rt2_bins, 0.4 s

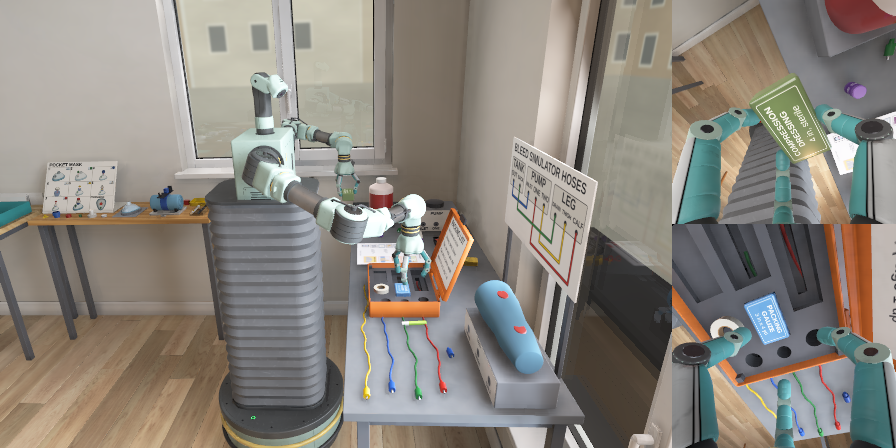R 519 -221 122, 0 0 -100, 64 -77 0, 84, tips 0 -50 147, 43 25 147, -43 25 147. L 285 487 205, 0 0 -100, 100 9 0, 66, tips 0 47 147, 32 -20 146, -32 -21 146. Base. Camera 360 -1591 828, -6 93 -35, 100 5 -3

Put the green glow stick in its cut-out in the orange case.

0 129 119 128 128 127 70 104 128 128 128 128 128 128 128 128 128 128 128 128 128 128 128 163 128 128 128 128 128 128 128 128 128 128 128 128
